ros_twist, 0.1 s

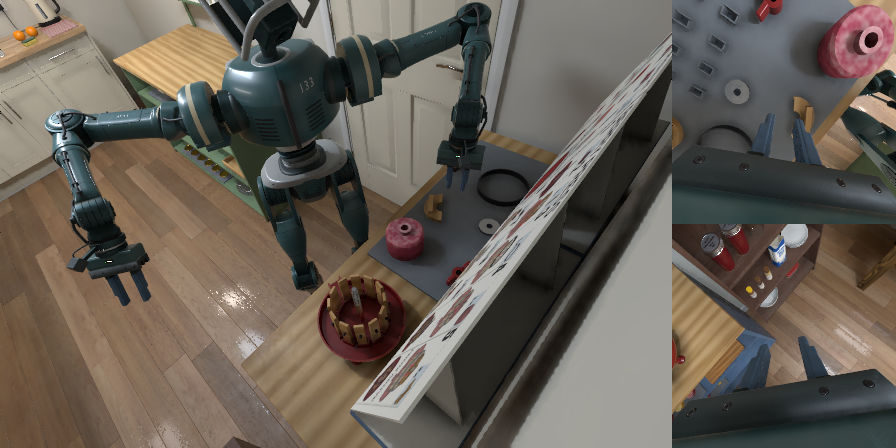R 407 -469 1059, 49 -6 -87, -13 -99 0, 40. L 315 381 983, 10 -8 -99, -63 -77 0, 26. Base. Camera 924 -14 1701, -64 5 -76, 26 95 -16

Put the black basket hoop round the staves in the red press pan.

right_twist: {linear: {x: 0.000, y: 0.000, z: 0.000}, angular: {x: 0.00, y: 0.00, z: 0.00}}
right_gripper: {position: 0.040}
left_twist: {linear: {x: -0.109, y: 0.189, z: -0.062}, angular: {x: 0.13, y: 0.15, z: 0.56}}
left_gripper: {position: 0.026}
cmd_vel: {linear: {x: 0.000, y: 0.000}, angular: {z: 0.00}}
